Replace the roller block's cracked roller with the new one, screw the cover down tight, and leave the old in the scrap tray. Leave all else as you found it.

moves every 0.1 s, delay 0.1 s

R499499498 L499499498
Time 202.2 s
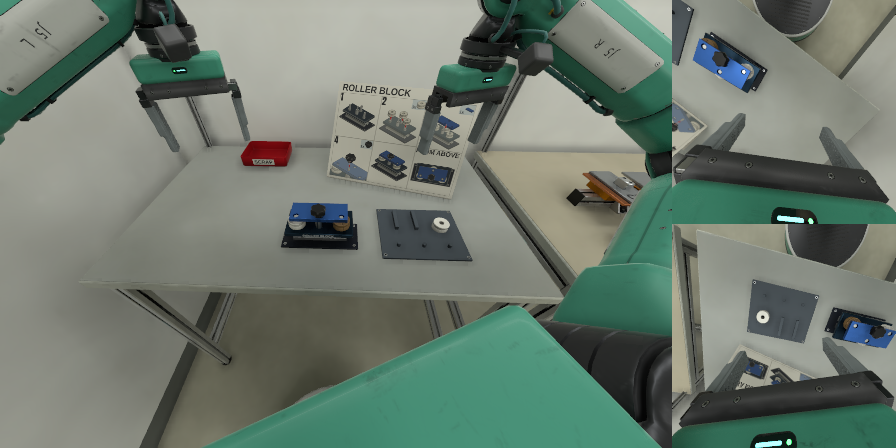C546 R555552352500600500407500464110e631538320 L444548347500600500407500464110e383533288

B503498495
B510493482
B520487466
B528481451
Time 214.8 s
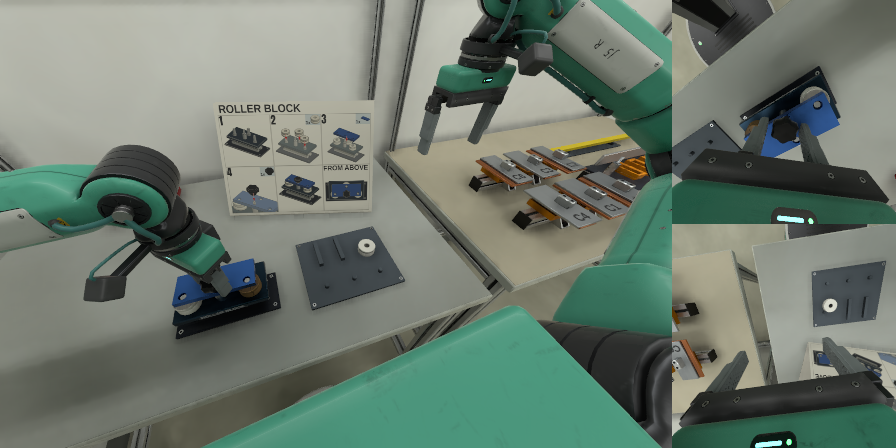C546 R555552352500600500407500464110e632538320 L446592299500600500409500541046e359543266

L499500499500500500460
L499500499500500500460
L499499498500499500462
L500499498
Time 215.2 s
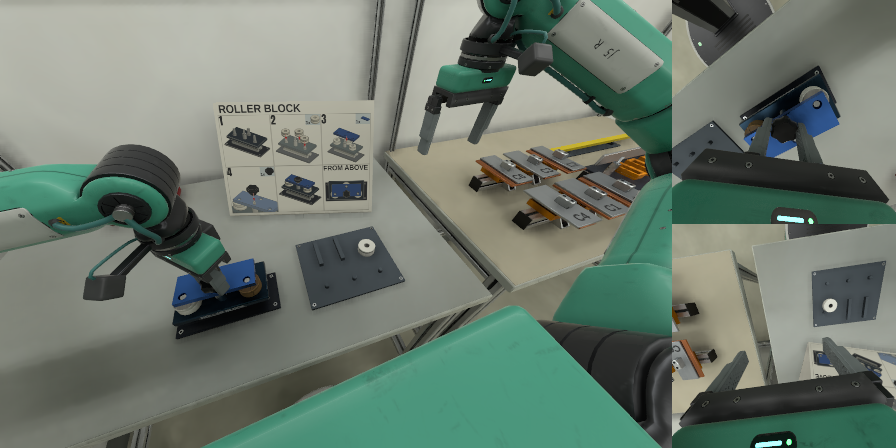C546 R555552352500600500407500464110e631538320 L446592299500600500409500541035e359543266

L500499498500499500500
L500499498500482500500
L500499498500461500500
L500499498500449500500e501490498
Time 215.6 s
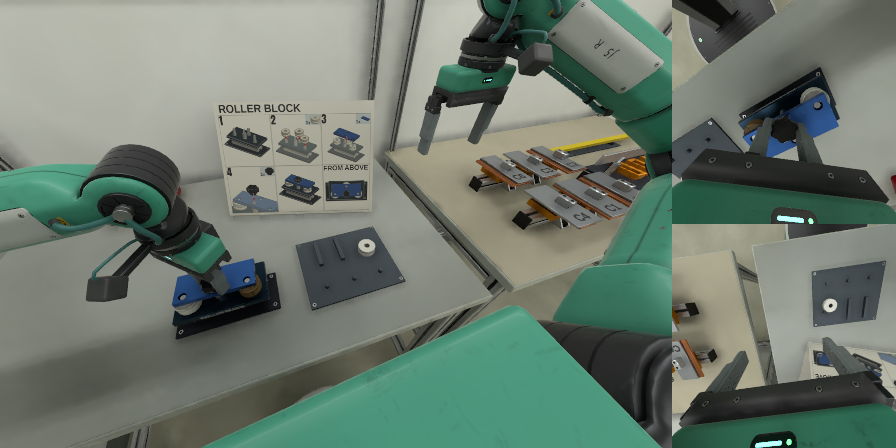C546 R555552352500600500407500464110e632538320 L446592299500600500405500531035e359543266

L500499498500446500500
L501499498500445500500
L501499498500446500500e502491499
L501499498500446500500
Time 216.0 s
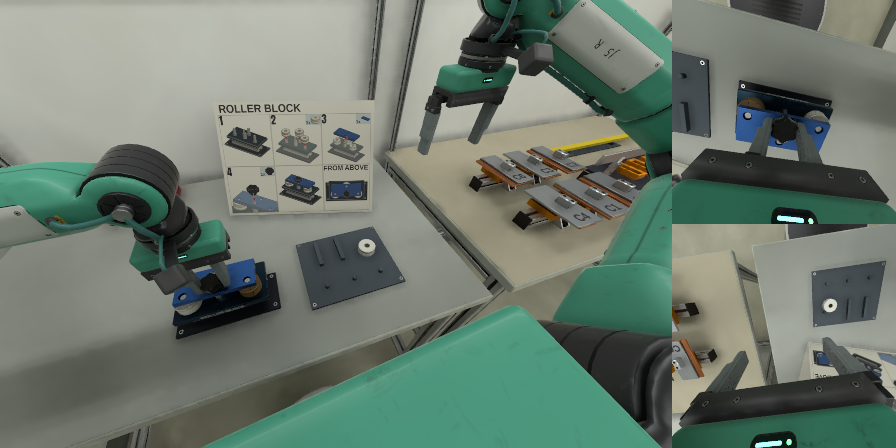C546 R555552352500600500407500464110e632538320 L445592299500600500410500455035e359539265

L501499499500445500500e502488498
L502499499500445500500
L502499498501446500500
L502499499500446500500e504488499
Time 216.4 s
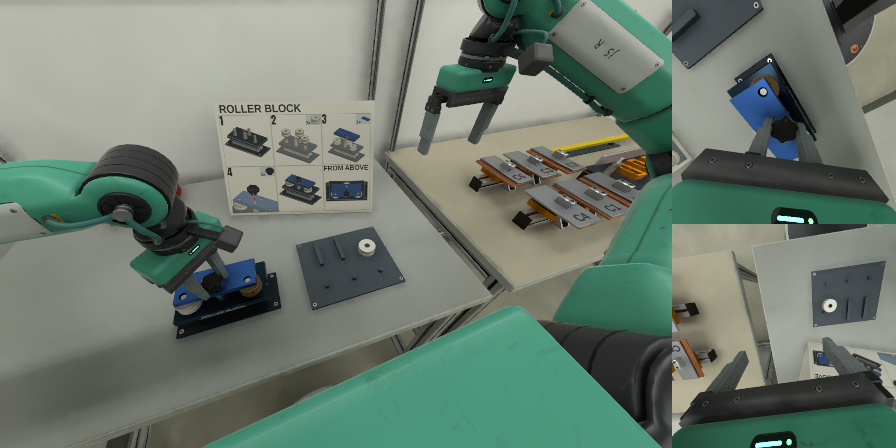C546 R555552352500600500407500464110e632538320 L445592299500600500470500405035e360534264

L502499499500446500500
L502499499500446500500
L502499500500446500500
L502499500500445500500e505486499
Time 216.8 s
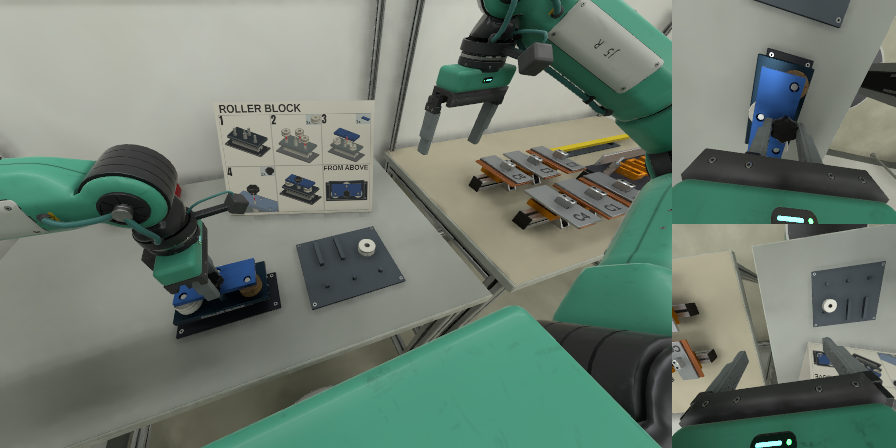C546 R555552352500600500407500464110e632538320 L445592299500600500547500412035e360530263

L502499500500446500500
L502499501500446500500
L502499501500445500500e505487499
L501499501500445500500
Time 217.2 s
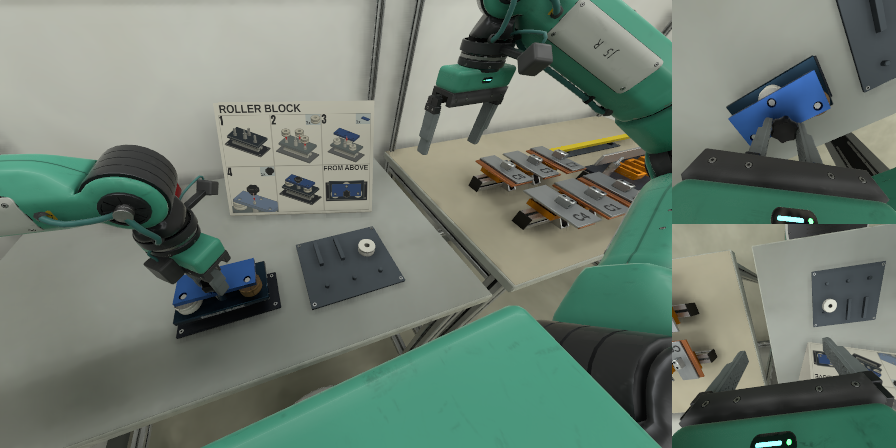C546 R555552353500600500407500464110e632538320 L445592299500600500596500473035e362525261

L501498501500445500500
L501498501500446500500e506485498
L500497501500445500500
L500497501500445500500
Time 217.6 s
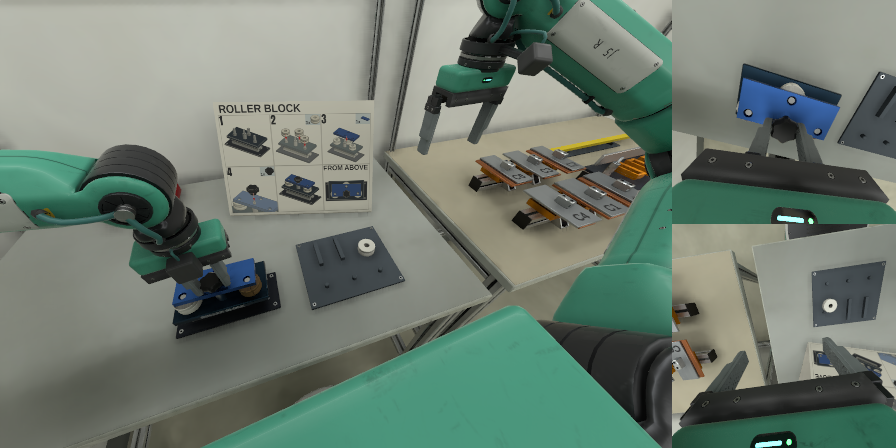C546 R555552353500600500407500464110e631538320 L446592299500600500586500551035e363519260

L500497501500445500500
L499497501500446500500e508482496
L499496500500447500500
L499496500500463500500
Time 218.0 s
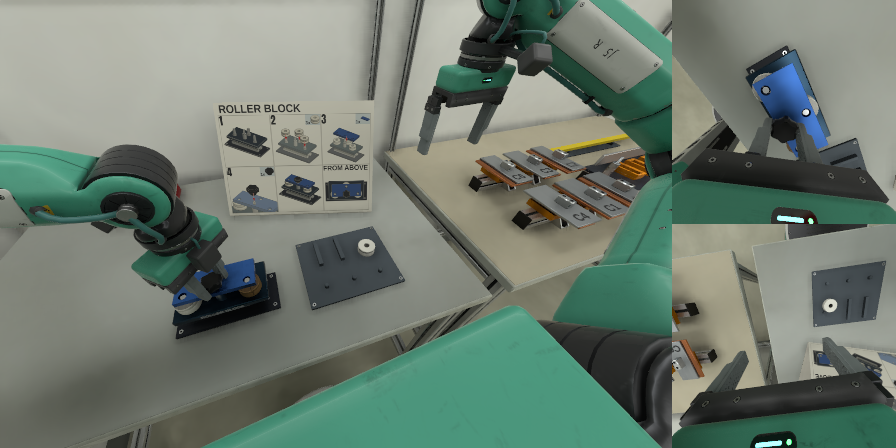C546 R555552353500600500407500464110e631538320 L446592299500600500523500597035e366513258

L499496499500485500500
hold
hold
L500499498
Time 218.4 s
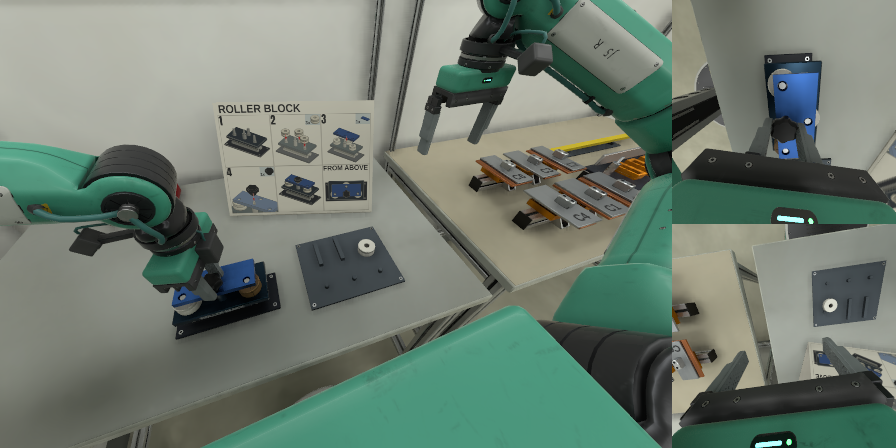C546 R555552352500600500407500464110e631538320 L446592299500600500490500600035e367510257

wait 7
L500499499500500500515
L500499499500500500511
hold
hold
hold
hold
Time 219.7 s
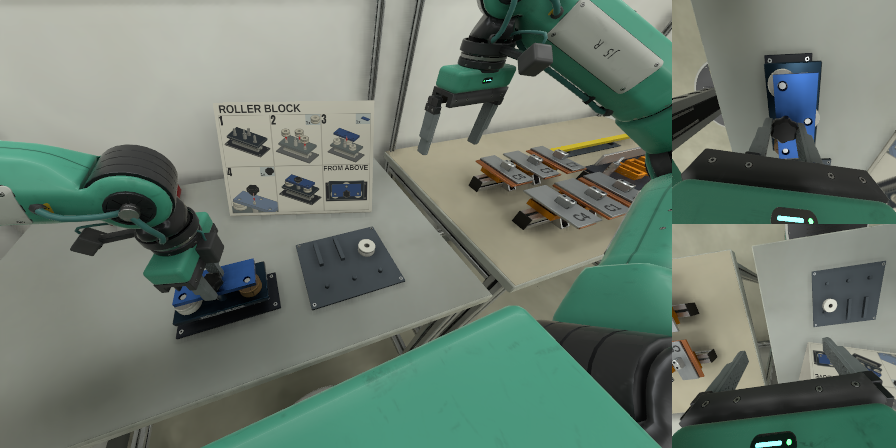C546 R555552352500600500407500464110e632538320 L446592299500600500490500600040e367510258

L499499498500502500500
L498498498500520500500
L497497499500541500500
L497498500500551500500
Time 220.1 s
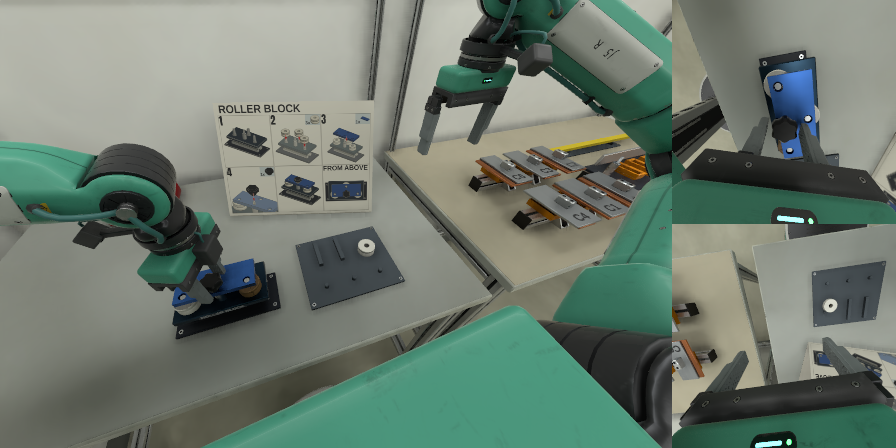C546 R555552352500600500407500464110e631538320 L445591299500600500511500599046e366511258

L498499499500553500500e495513504
L499499499500554500500
L500499499500554500500
L500500498500553500500
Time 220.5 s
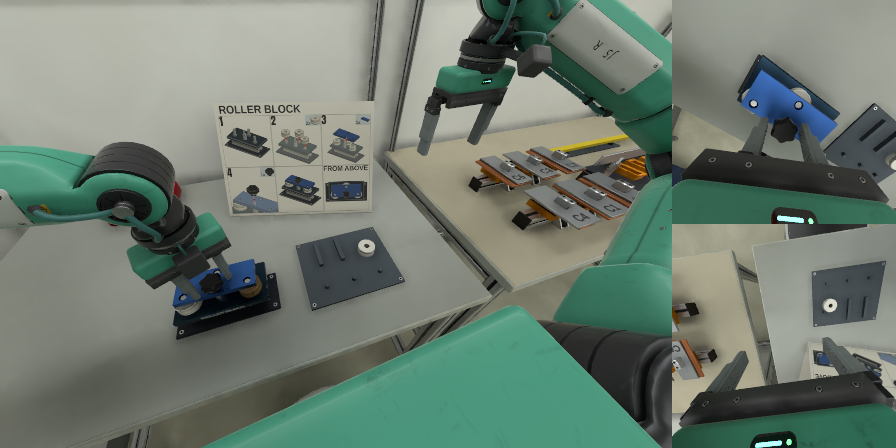C546 R555553352500600500407500464110e632538320 L445591299500600500579500562046e363517259

L500500498500554500500e496513503
L499500498500554500500
L500499499501553500500
L499499499500554500500e496512503
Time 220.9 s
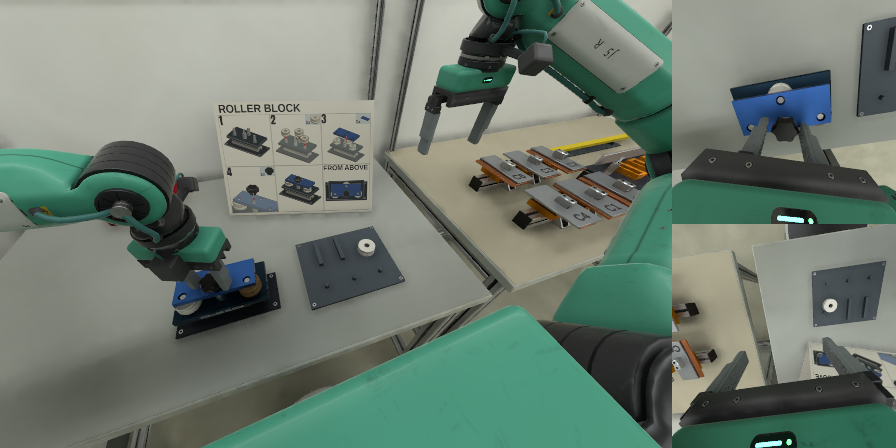C546 R555552352500600500407500464110e631538320 L445591299499600500599501486046e362523260

L499500499500554500500
L500500499500553500500
L500499499500553500500e498511503
L499499499500554500500
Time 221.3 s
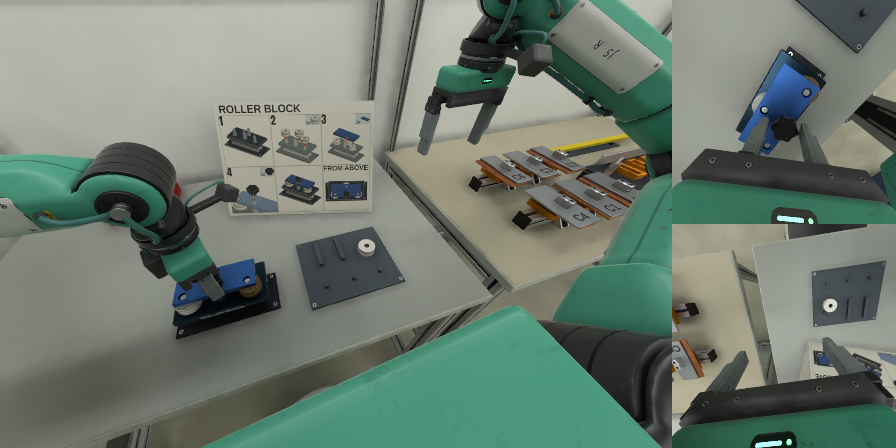C546 R555552352500600500407500464110e632538320 L445591299500600500566501425046e360529262

L499500498500554500500
L499500498500553500500e499512503
L500500499500554500500
L500499499500554500500e499510503
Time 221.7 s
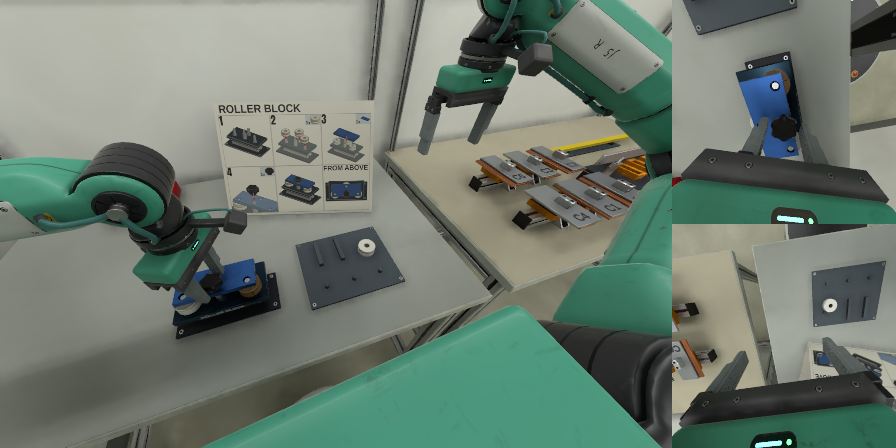C546 R555552352500600500407500464110e632538320 L445591299500600500482500402046e359533263

L500500499499554500500
L500500499500554500500
L500500498500554500500e501509503
L500499498500554500500
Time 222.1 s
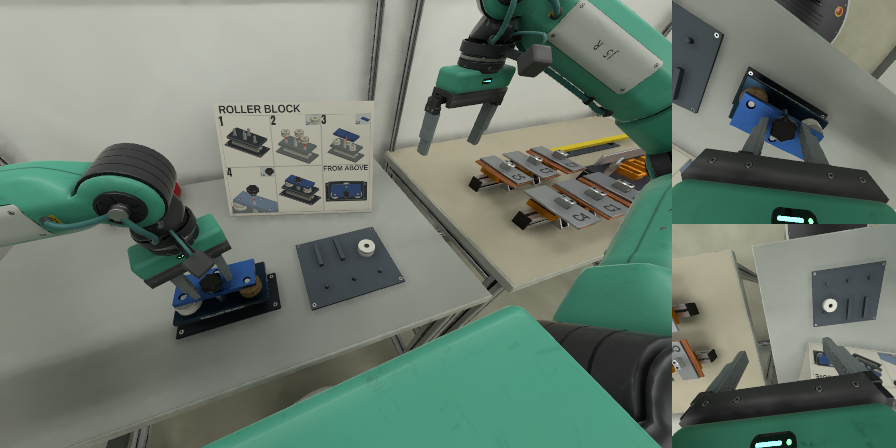C546 R555553352500600500407500464110e632538320 L445592299500600500423500437046e359539264

L500499499500554500500
L499499499500554500500e499510502
L499499499500551501500
L499499499500534501500
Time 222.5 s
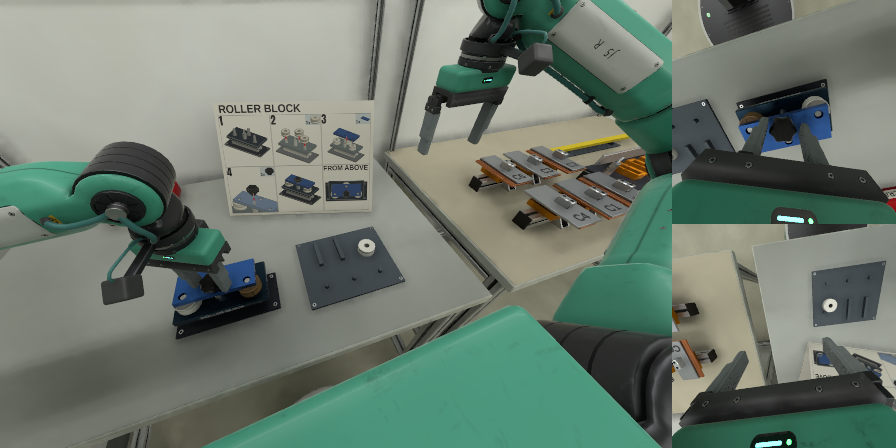C546 R555552352500600500407500464110e632538320 L445591299500600500402500522046e359542265

L499500499500513500500
hold
hold
L500499498500500500460
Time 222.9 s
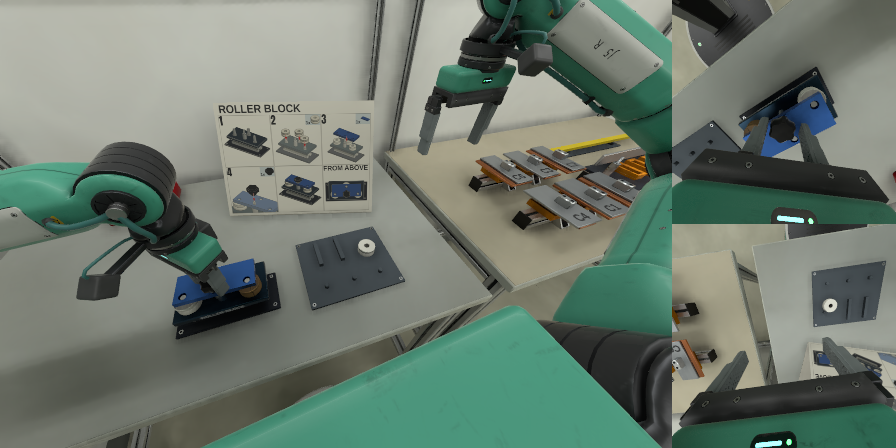C546 R555552352500600500407500464110e632538320 L445591299500600500409500541046e359544266

L500499499500500500460
L500499499500500500460
hold
L499500499501500500460
L498500499501499500490
L498500499500497500490
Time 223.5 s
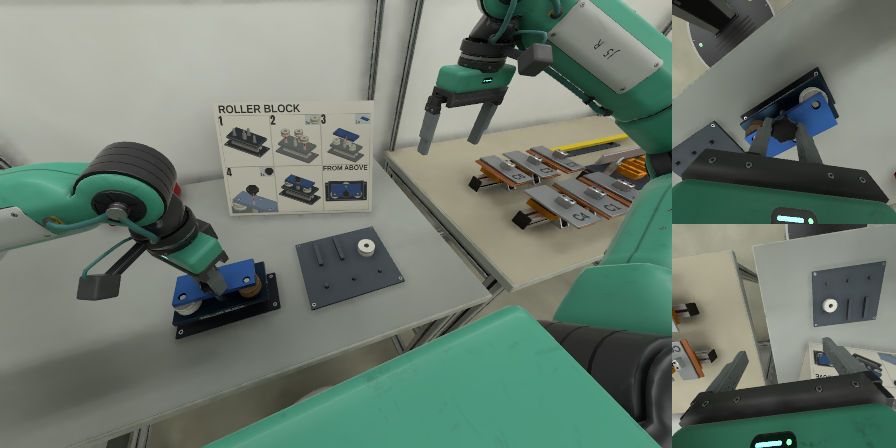C546 R555552352500600500407500464110e631538320 L445591299500600500409500542035e359544266

L498499499500480500490
L498499499500459500500e500490497
L499499499500448500500
L499500500500446500500
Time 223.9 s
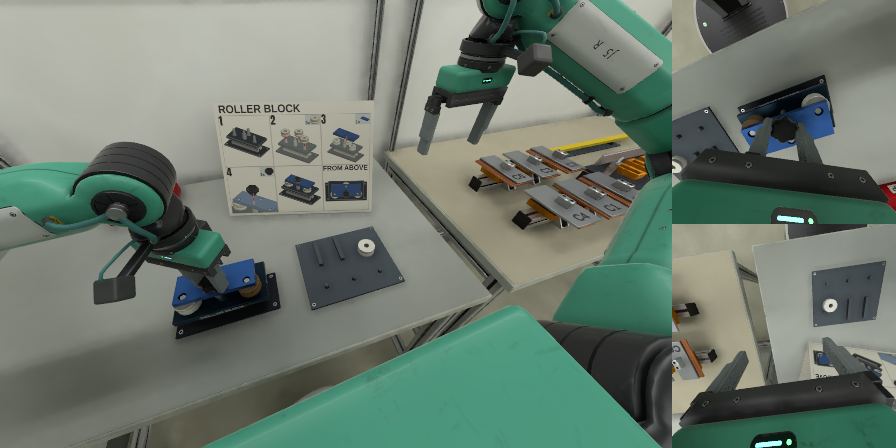C546 R555552352500600500407500464110e631538320 L445591299500600500402500522035e359542265

L498500500500445500500
L498500500500446500500e501489497
L498500499500446500500
L498500499500445500500
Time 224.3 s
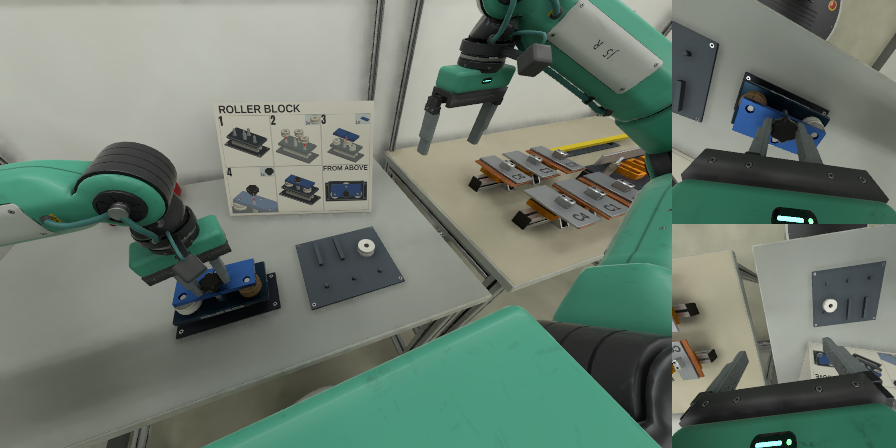C546 R555552353500600500407500464110e631538320 L445591299500600500422500437035e359538265

L498500499500445501500e501489498
L498500499500446501500
L498500499500445500500
L498500499500445500500e502489497
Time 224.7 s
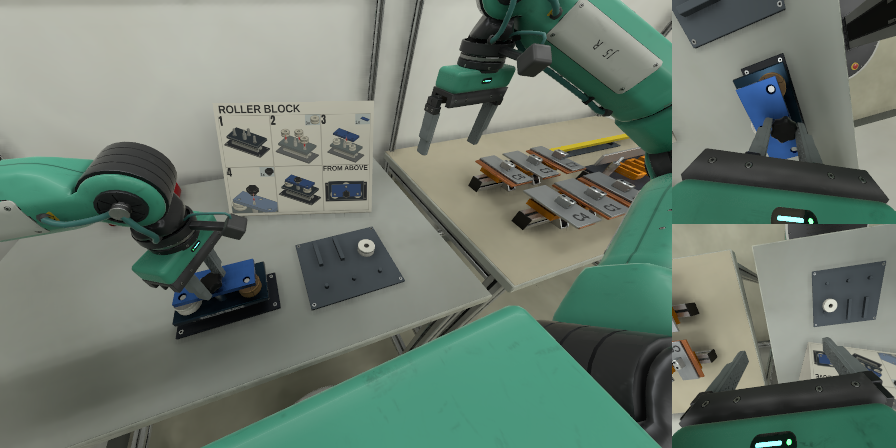C546 R555553352500600500407500464110e631538320 L445591299500600500491500400035e359533263

L498500499500446501500
L499500499500446500500e503487497
L499500499500446500500
L498500498500446500500
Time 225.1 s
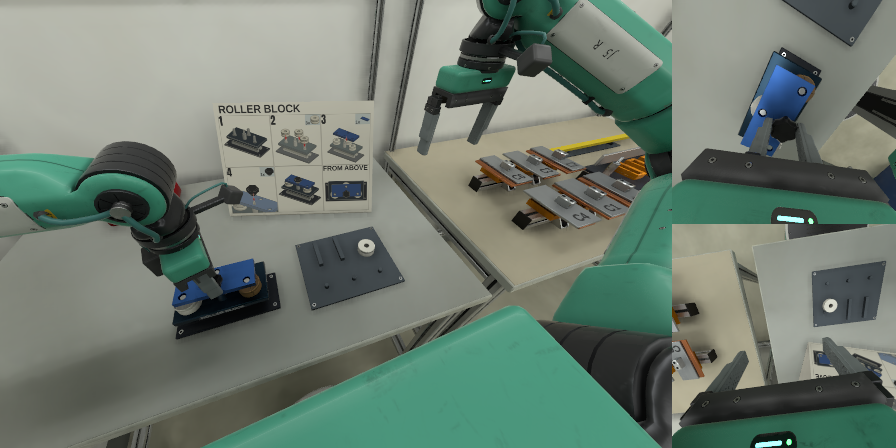C546 R555552352500600500407500464110e631538320 L445591299500600500566500425035e360528262

L498499498500447500500e503487496
L498499498500447500500
L498499498500446500500
L498499498500445500500
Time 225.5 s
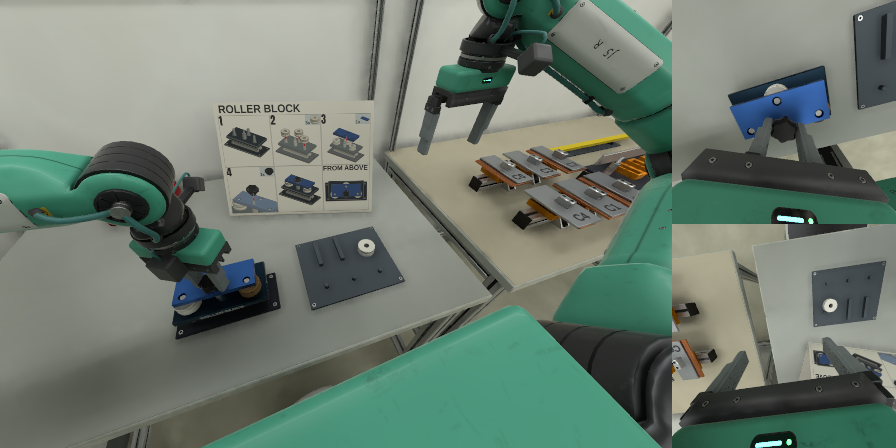C546 R555552352500600500407500464110e631538320 L445591299500600500600500495035e361523260

L498498497500447500500e505485496
L499498497500447500500
L499498498500447500500
L499498498500446500500e507484496
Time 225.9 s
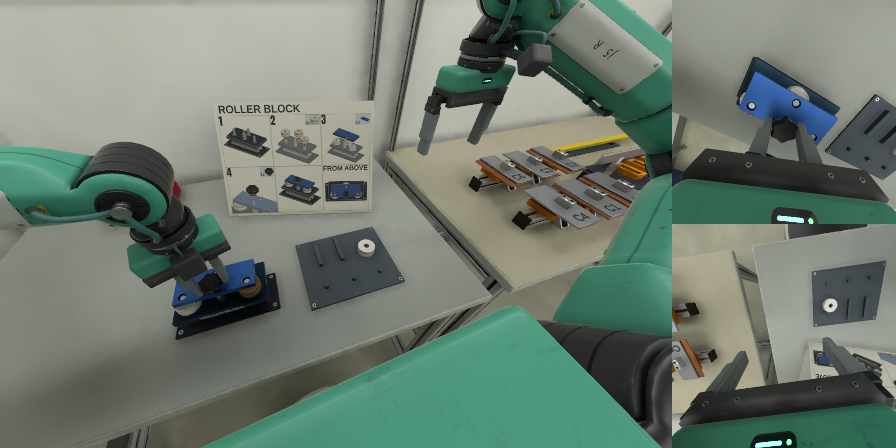C546 R555553352500600500407500464110e631538320 L445591299500600500579500562035e363517259

L499497498500446500500
L500497498500448500500
L500497498500466500500
hold
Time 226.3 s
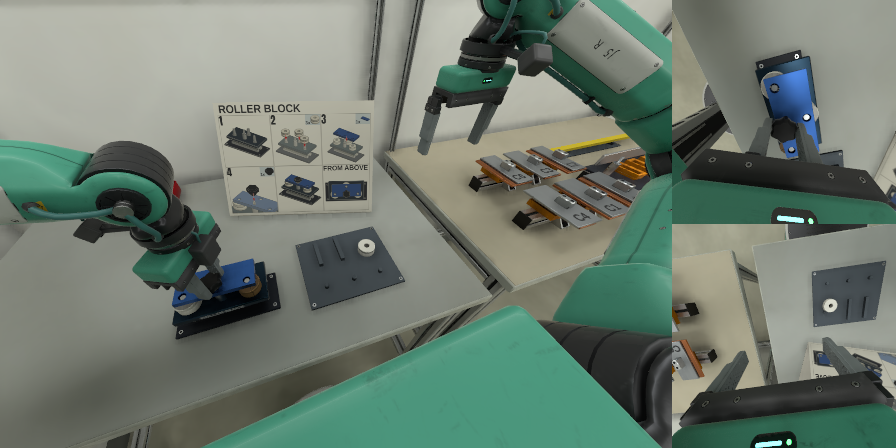C546 R555552352500600500407500464110e631538320 L445591299500600500501500600035e366511257

L500497498500498500500
hold
hold
L500499498
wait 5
L500499499
hold
hold
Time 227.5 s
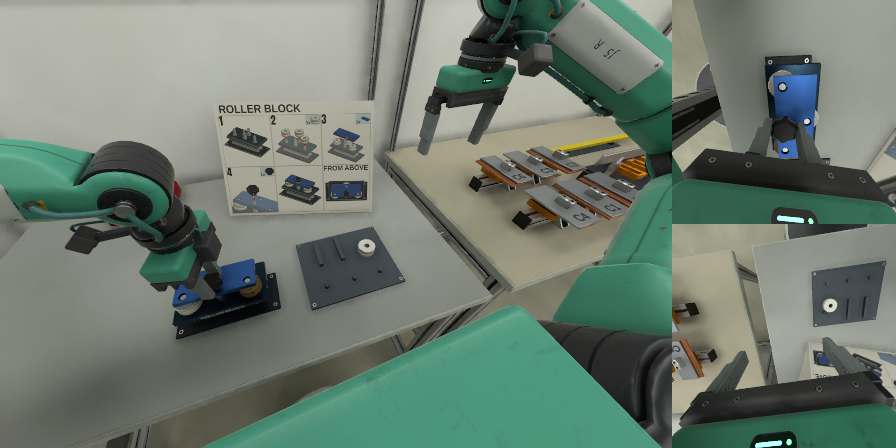C546 R555552352500600500407500464110e632538320 L445591299500600500490500599035e367510257

L500499499500500500514
L500499499500500500511
hold
hold
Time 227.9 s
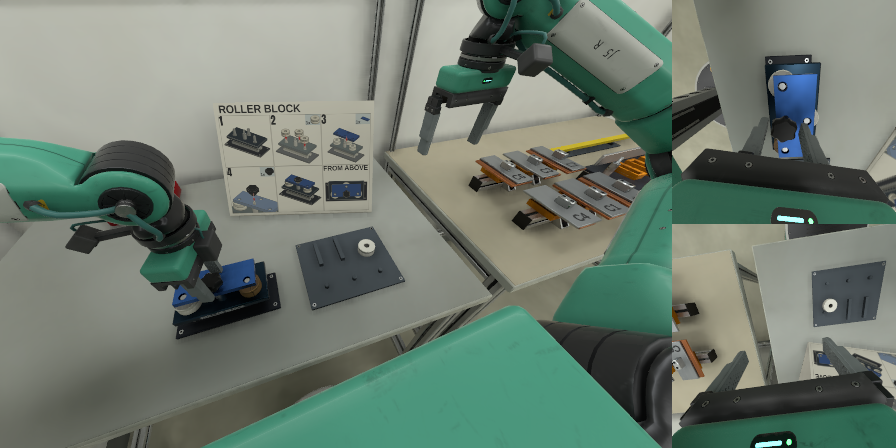C546 R555552352500600500407500464110e631538320 L445591299500600500490500599046e367510257

L499499498500512500500
L499498498500533500500
L499498499500548500500
L499499499500554500500e494515504
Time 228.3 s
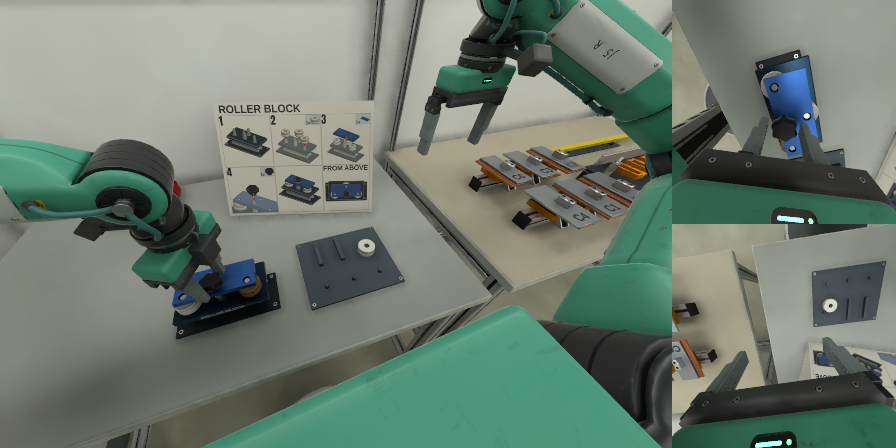C546 R555552352500600500407500464110e631538320 L445590299500600500522500598046e366512258

L499500499500554500500
L500500499500554500500
L500500499500554500500e495514505
L500500499500553500500
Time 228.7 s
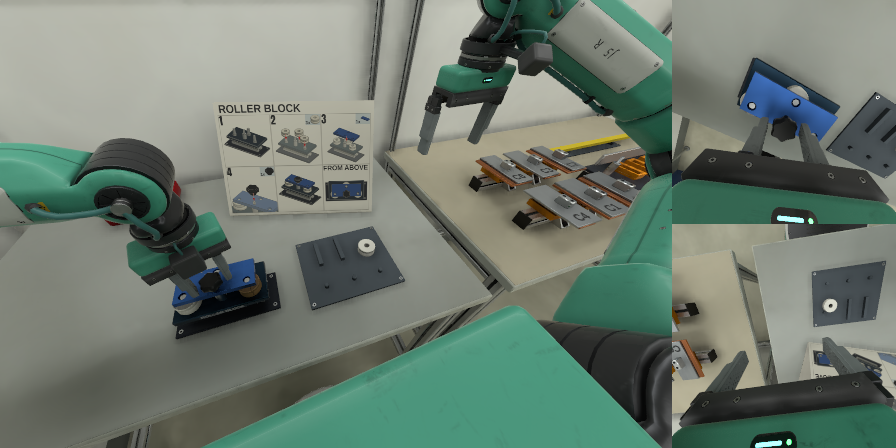C546 R555552352500600500407500464110e631538320 L445590299500600500580500560046e363518259

L499500498500553500500
L499500498500554500500e496514503
L499500499500553500500
L500500499500553500500
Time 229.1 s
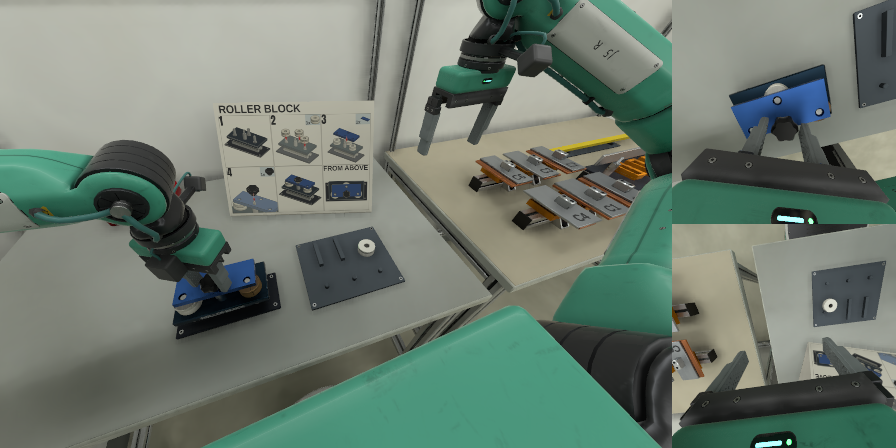C546 R555552352500600500407500464110e632538320 L445591299499600500597501474046e362524261

L500500499500554500500e497512503
L499499499500554500500
L499499499500553500500
L500500499500554500500e498511503
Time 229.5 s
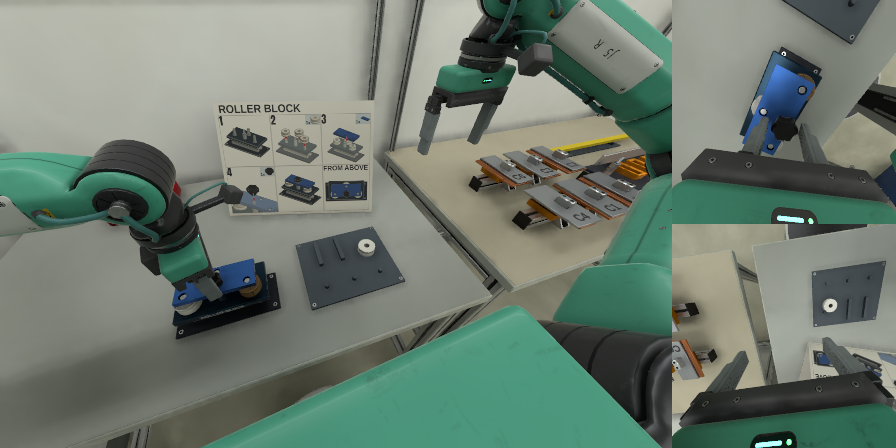C546 R555552352500600500407500464110e631538320 L445591299499600500549501413046e360529262

L500500498500554500500
L500499498499554500500
L499500498499554500500e498512503
L499500499500553500500
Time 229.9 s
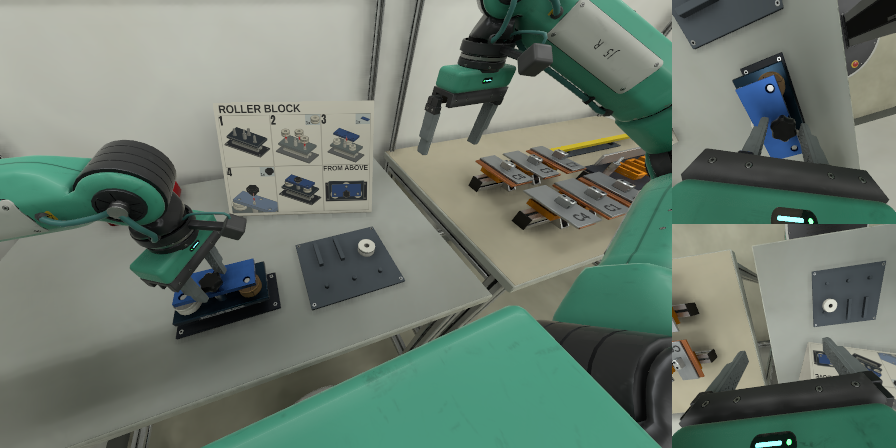C546 R555552352500600500407500464110e631538320 L445591299500600500470500405046e360535264

L499500499500553500500
L500500499500554500500e499509502
L500500499500554500500
L500499499500554500500
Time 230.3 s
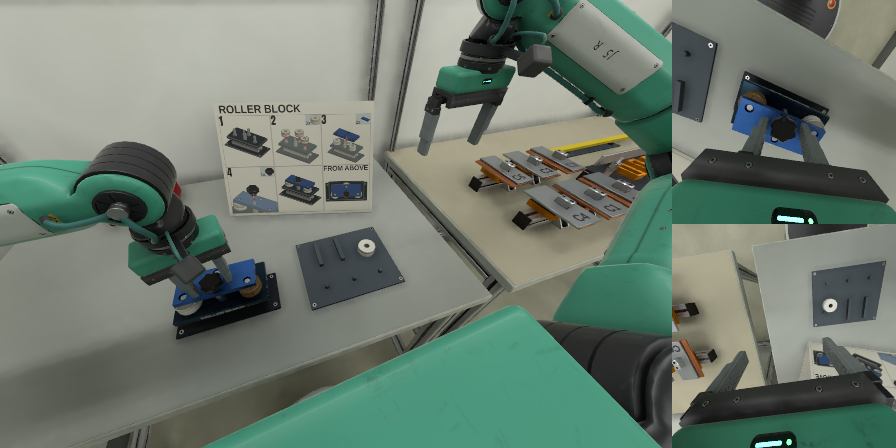C546 R555553352500600500407500464110e632538320 L445591299500600500411500455046e359539265

L500499499500554500500
L499500499500553500500e501510503
L499500499500541501500
L500500499500520500500
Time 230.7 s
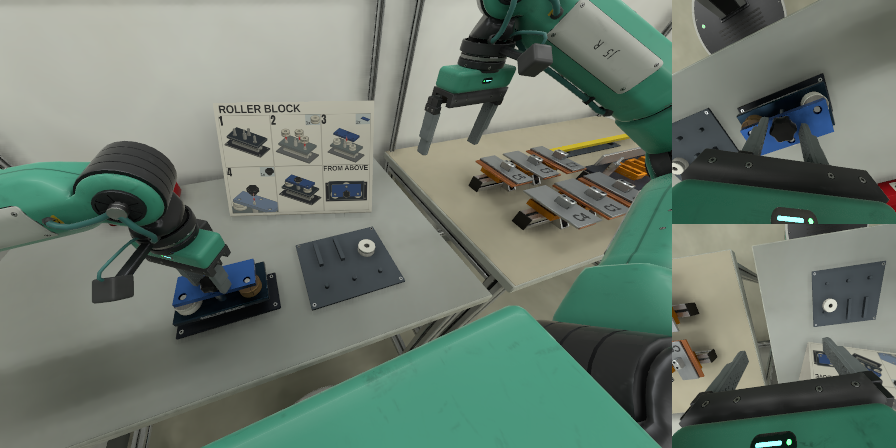C546 R555552352500600500407500464110e632538320 L445591299500600500405500531046e359544266

hold
L499499499
hold
L499499498500500500460
L500500498500500500460
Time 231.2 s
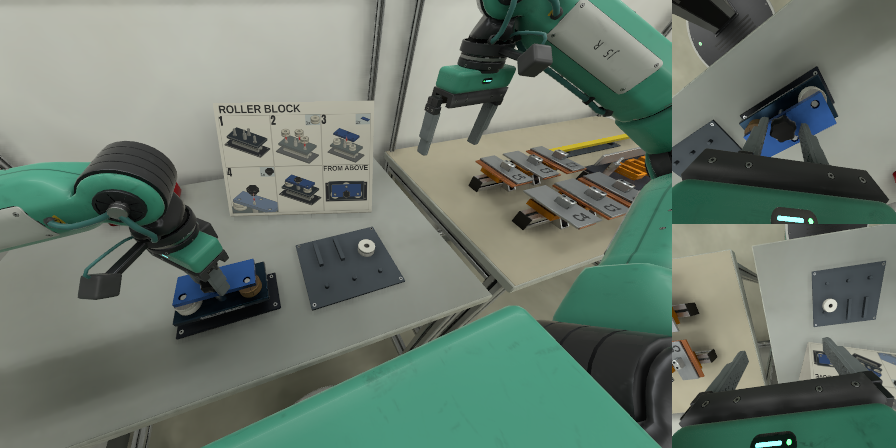C546 R555553352500600500407500464110e632538320 L445591299500600500409500541046e359544266

L499500499501500501464
hold
L498500499500488500500
L498500499500466500500e501493498
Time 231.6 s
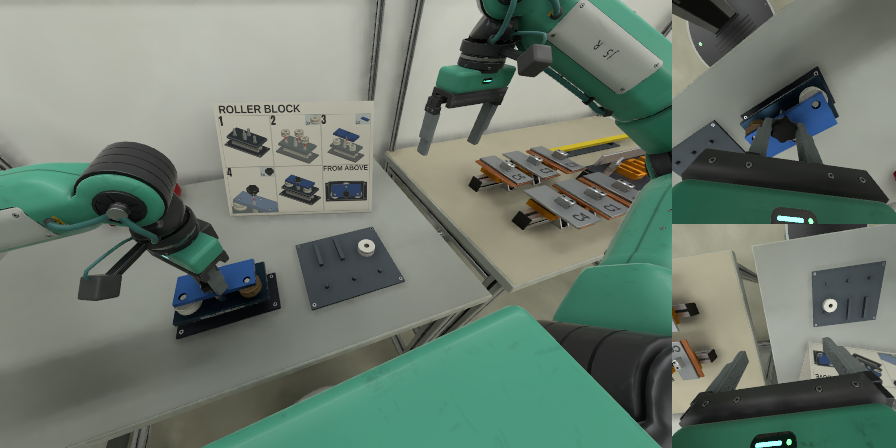C546 R555553352500600500407500464110e631538320 L445591299500600500409500541035e359545266

L498500499500451501500
L498500499500446500500
L498500499500446500500e500490497
L499500499500446501500
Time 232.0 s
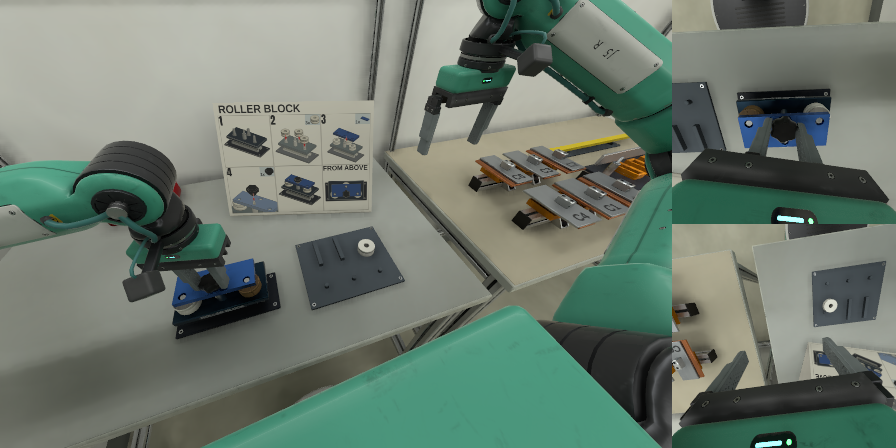C546 R555552352500600500407500464110e631538320 L445591299500600500402500480035e359541265

L499499499500446501500
L499499499500446500500e501489497
L499499499500446500500
L498499499500446500500
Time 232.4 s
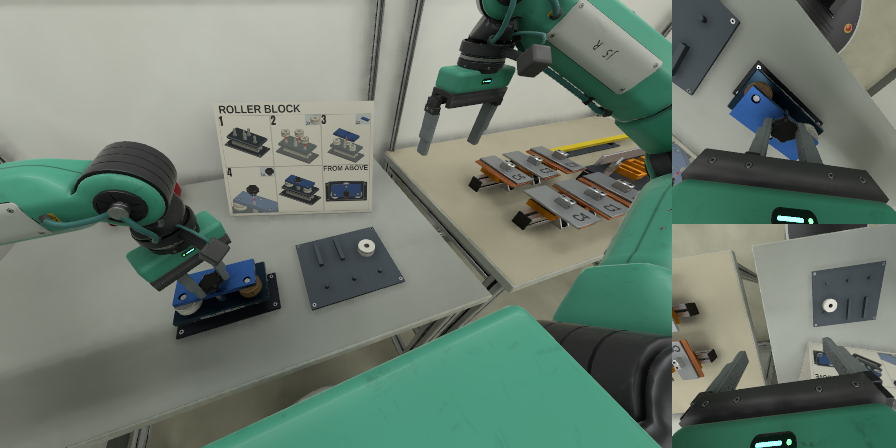C546 R555553352500600500407500464110e631538320 L445591299500600500446500416035e359537264

L498499499500446500500e502488497
L498499499500446501500
L499499499500446500500
L499499499500446500500
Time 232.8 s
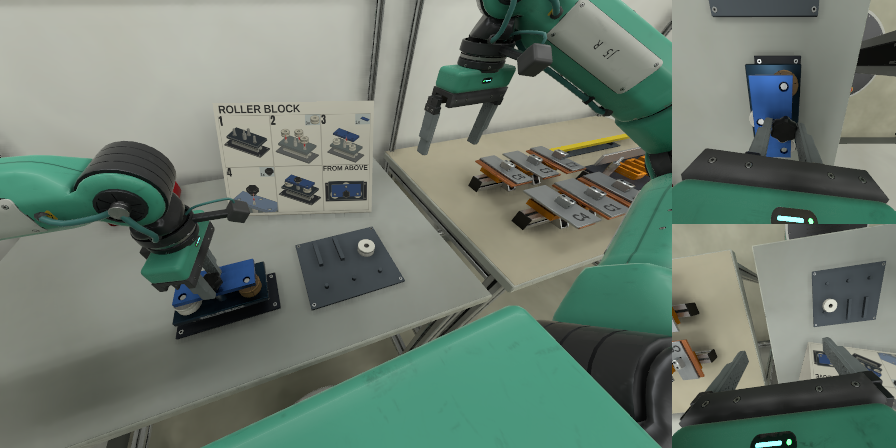C546 R555552352500600500407500464110e631538320 L445591299500600500514500401035e360532263

L499499499500446500500e503487497
L499499499500447500500
L499499499500447500500
L499499499500446500500e504487497
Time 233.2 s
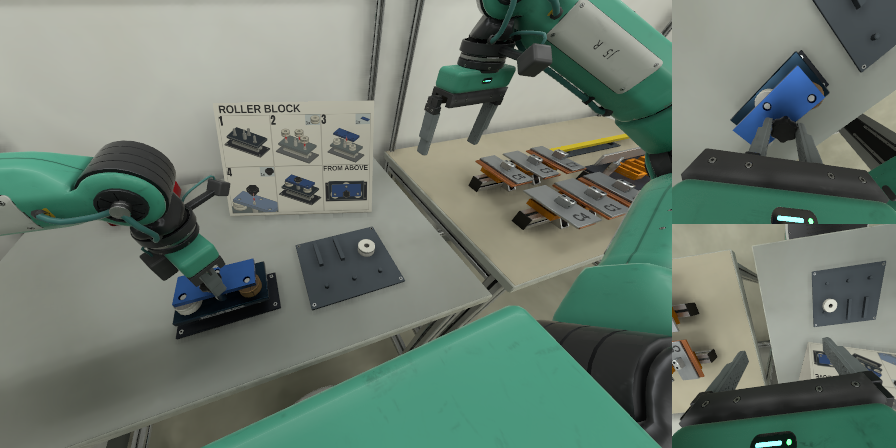C546 R555552352500600500407500464110e631538320 L445591299500600500586500450035e361527262

L499499499500446500500
L499498499500446500500
L499498499500446500500e505485497
L499497499500446500500
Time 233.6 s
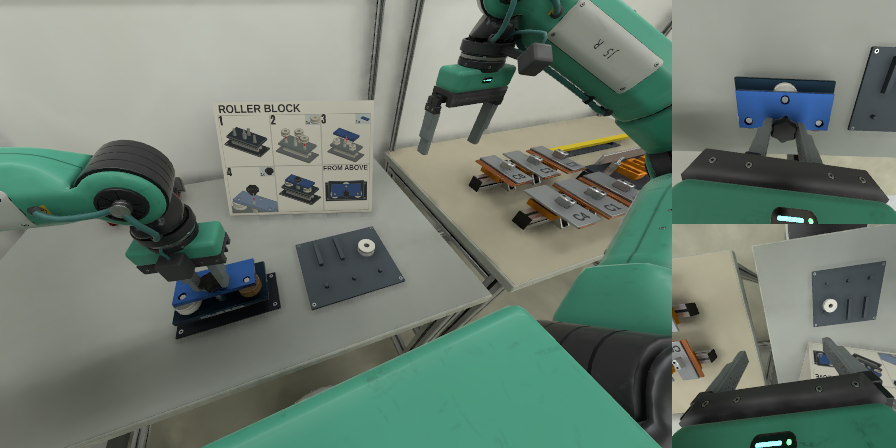C546 R555552352500600500407500464110e631538320 L445591299500600500596500528035e362522260

L499497499500447500500
L499497499500446500500
L499496499500446500500e507483495
L499496499500446500500e509481495
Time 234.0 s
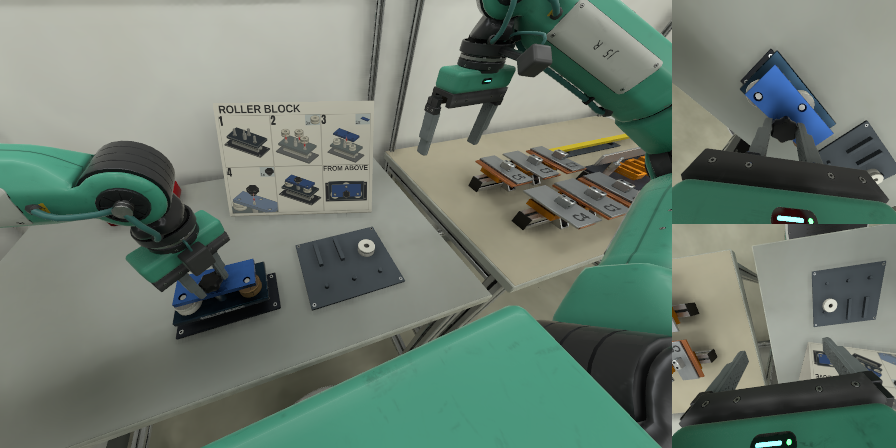C546 R555553352500600500407500464110e631538320 L445591299500600500547500588035e364516259

L499496499500458500500
L499496499500480500500
hold
hold
